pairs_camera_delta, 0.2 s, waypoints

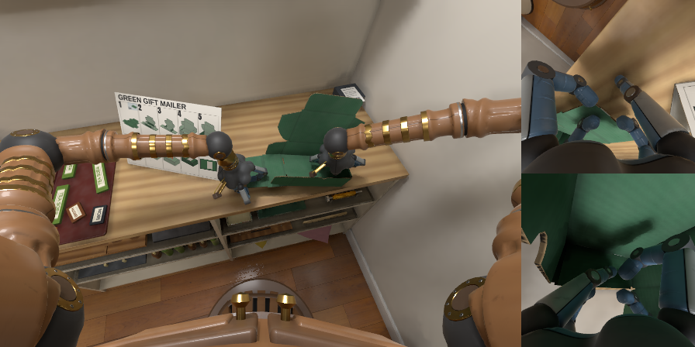R 311 -40 938, 29 19 94, 12 -98 17, 5, tips 0 10 173, 35 0 133, 0 34 132, -39 -6 141. L -58 51 900, 23 47 85, -94 34 6, 46, tips 0 31 190, 34 0 132, 0 -34 133, -34 0 132. Base. Head 1 57. Camera 822, 0 -54 -84

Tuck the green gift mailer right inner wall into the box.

R: position x=+7 y=+1 z=+4 rotation rx=+0.3 ry=-0.4 rz=+0.1 grip=+10 thumb thumb_x=+0 thumb_y=-10 thumb_z=+6 index index_x=+0 index_y=-1 index_z=+0 middle middle_x=+0 middle_y=+0 middle_z=+0 ring ring_x=-2 ring_y=-1 ring_z=+2 | L: position x=+1 y=+2 z=+1 rotation rx=-0.4 ry=-0.2 rz=-0.4 grip=-7 thumb thumb_x=+0 thumb_y=-8 thumb_z=-2 index index_x=+0 index_y=+0 index_z=+0 middle middle_x=+0 middle_y=+0 middle_z=+1 ring ring_x=+0 ring_y=+0 ring_z=+0 | base forward=+0 left=+0 turn_left=+0.0
